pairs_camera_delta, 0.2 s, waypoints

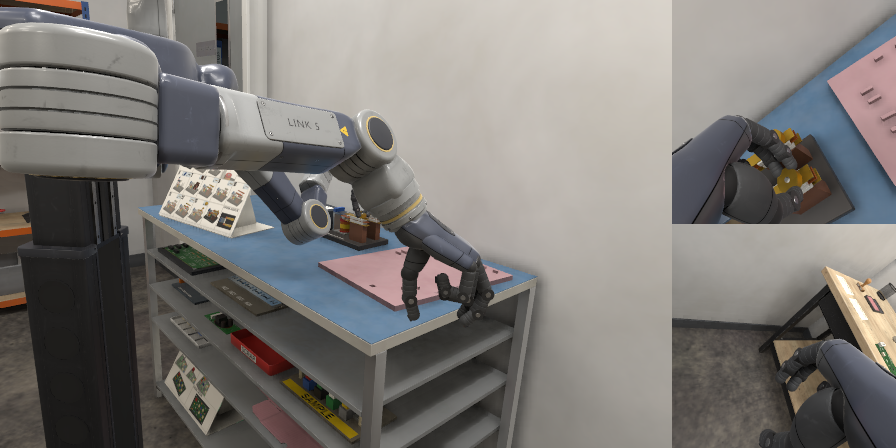R 133 113 599, -3 97 25, 100 4 -2, 49, tips 15 14 125, 24 79 126, 6 78 125, -10 40 66, -21 40 60. L 79 -34 1415, -4 97 25, -77 13 -62, 17, tips 17 -32 123, 24 -63 125, 5 -64 124, -10 -40 63, -21 -39 57. Base. Camera 428, 4 -97 -25

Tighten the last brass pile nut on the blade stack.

R: position x=+0 y=+0 z=+1 rotation rx=+0.0 ry=-0.1 rz=-0.1 grip=+1 thumb thumb_x=+0 thumb_y=+0 thumb_z=+0 middle middle_x=+0 middle_y=-1 middle_z=+0 ring ring_x=+0 ring_y=+0 ring_z=+0 little little_x=-1 little_y=+0 little_z=-1 | L: position x=+0 y=-3 z=+3 rotation rx=-2.3 ry=+56.8 rz=+14.0 grip=-15 thumb thumb_x=-3 thumb_y=-16 thumb_z=-5 index index_x=-2 index_y=+8 index_z=-2 middle middle_x=+1 middle_y=+8 middle_z=-3 ring ring_x=+0 ring_y=+0 ring_z=-5 little little_x=+0 little_y=+0 little_z=-4 | base forward=+0 left=+0 turn_left=+0.0
